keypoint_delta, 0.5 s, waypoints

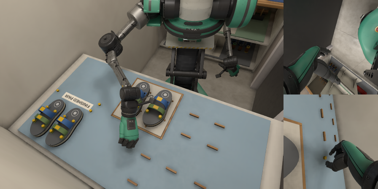R -135 711 262, -40 91 -12, 28 0 -96, 13, tips 15 27 124, 15 67 125, 6 43 74, -10 40 66, -21 39 60. L 494 943 837, -5 61 79, -72 -57 39, 96, tips 15 12 123, 21 -106 124, 4 -106 125, -13 -107 122, -28 -104 102. Base. Camera 1596, -8 81 58, 99 10 0

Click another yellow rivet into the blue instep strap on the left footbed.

R500505499499500504501500495t500500500i500500500m500500500r500500500l500500500 L500500500 B500500500
